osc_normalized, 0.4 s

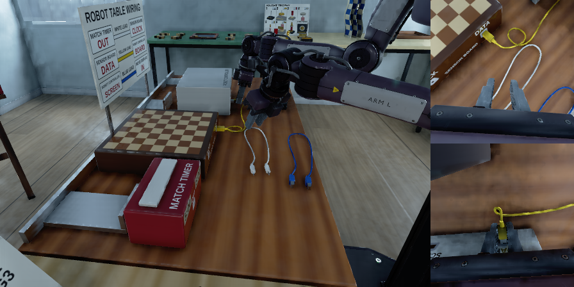R 511 -414 823, 20 1 -98, -7 100 0, 14. L 450 -106 873, 30 -36 -88, -77 -63 0, 27. Base. Camera 459 613 1216, 12 -86 -50, -99 -14 -1

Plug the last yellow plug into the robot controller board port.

[0.023, -0.002, 0.002, 0.000, 0.000, 0.000, 1.00, 0.000, 0.000, 0.000, 0.000, 0.000, 0.000, 0.51, 0.000, 0.000, 0.000]
